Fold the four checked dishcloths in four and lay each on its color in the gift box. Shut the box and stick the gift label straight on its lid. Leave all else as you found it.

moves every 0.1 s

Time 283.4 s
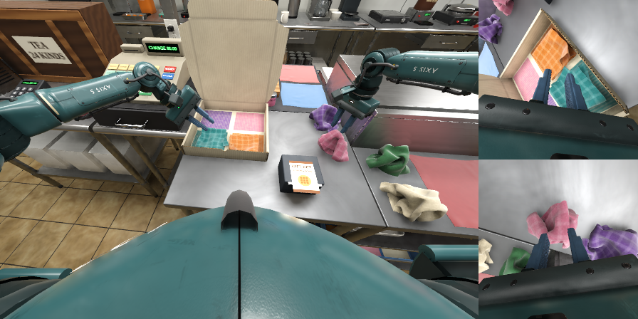C552 R590598362500600501454500589032e610525292 L475591359568574499433561458024e394545298 E500552

R491504499500505500500 L492489494487495492500e495501496
R491504499500505500500 L492489494487495491500e494500495
R491503499500505500500 L492488494487496491500
R491503499500505500500 L492488494487496492500
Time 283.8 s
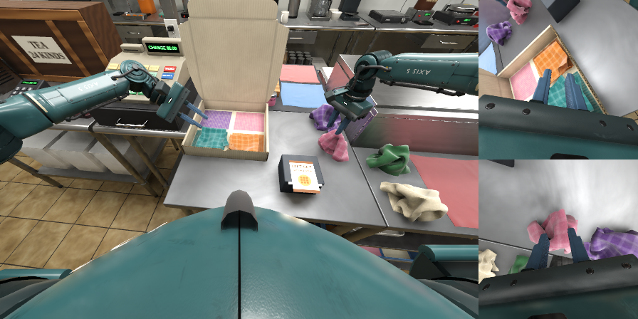C552 R586599361501600501461500592032e609525292 L471585356577563491444559441024e392545296 E500552

R491504499500504500500 L492489494486496492504
R494506500500503500500 L493489494486495492500
R497508500 L494489493487495492500
R499508500e497500503 L494490492487496492500
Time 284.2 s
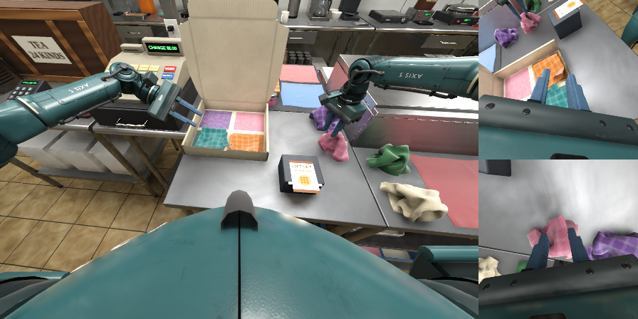C552 R584602361501600500464500593032e608525293 L468581353585551485456551426028e390547294 E500552

R499508500 L493490493487496492500
R499508500 L493490493487495492500
R499509500 L494490492487495492500
R499508500 L494489492487496492500
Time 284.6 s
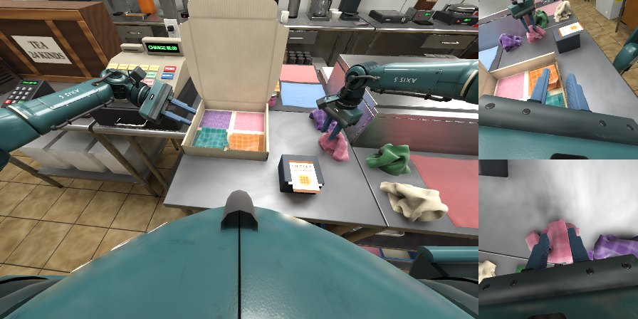C552 R583606361501600500464500593032e607526294 L465576350591537482467540415028e387549290 E500552

R499508500 L493488493487496492500
R499509500 L492490494486495491500
R498509500 L493490493487495491500
R498509500 L493490493487496492500
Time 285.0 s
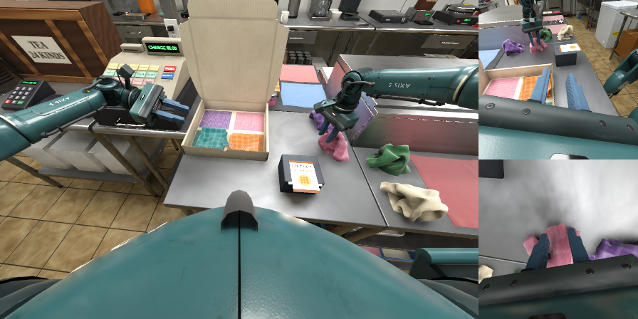C552 R583609361501600501464500593032e607528295 L462572347596522483478525406028e384551286 E500552

R498509499 L493489493487496492500
R499510499 L492489494487495492500
R498510500 L492489494487495492500e491499488
R498509500 L492490494487495492500e492499490
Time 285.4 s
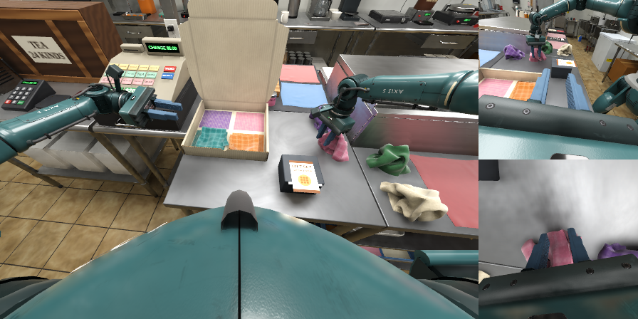C552 R582613361501600501464500593032e606530296 L459568345599509486486510402028e380552282 E500552

R498508500 L493491494488496492500
R499505500 L496494496492498495500
hold
hold
hold
